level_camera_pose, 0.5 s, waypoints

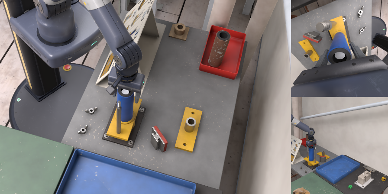R 4 1147 763, 0 100 0, -96 0 28, 70. Base. Camera 2080, 5 83 55, 100 -6 0
R501787441500600500404500528070 B500500500

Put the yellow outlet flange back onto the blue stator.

R506767441500600500404500528062
